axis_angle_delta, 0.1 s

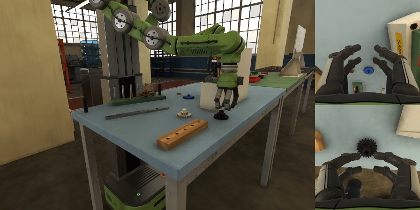R 626 -10 903, 0 0 -100, -8 100 0, 26, tips 18 -21 130, 18 21 130, -18 21 130, -18 -21 130. L 365 397 1005, 0 0 -100, 92 -38 0, 30, tips 18 23 147, 18 -23 147, -18 -23 147, -18 23 147. Base. Camera 903 -686 1118, -68 68 -27, 71 70 -3

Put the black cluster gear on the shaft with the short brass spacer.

right position: 0.0 0.1 -0.8; rotation: -0.02 0.01 1.00 3.1; gripper: 2.7; index: 0.0 0.0 0.0; middle: 0.0 0.0 0.0; ring: 0.0 0.1 0.0
left position: 0.0 0.0 0.0; gripper: 3.0; thumb: 0.0 -0.1 0.0; index: 0.0 0.0 0.0; middle: 0.0 0.0 0.0; ring: 0.0 0.0 0.0
base: 0.0 0.0 0.0
